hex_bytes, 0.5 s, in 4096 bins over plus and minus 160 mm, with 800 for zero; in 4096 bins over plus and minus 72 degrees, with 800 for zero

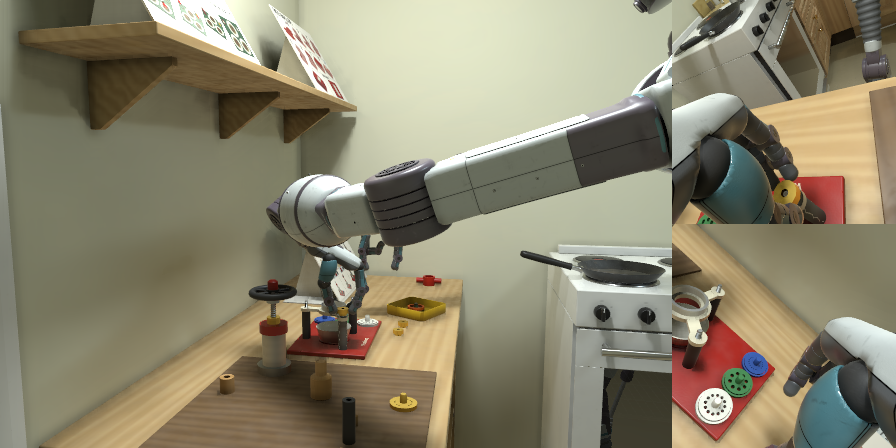R 120 292 1510, 0 100 0, -100 0 -1, 38, tips 22 18 153, 21 98 155, 8 54 93. L 13 340 1251, 0 100 -1, -96 0 -28, 23, tips 22 -36 153, 34 -79 155, 9 -80 154. Base. Camera 457, 0 12 99, 100 1 0

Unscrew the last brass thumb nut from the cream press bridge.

800800800800800800AEC800800800800800800800800800800800800800800800F8E80E77C7E17F784A7EE8008347EE800800800
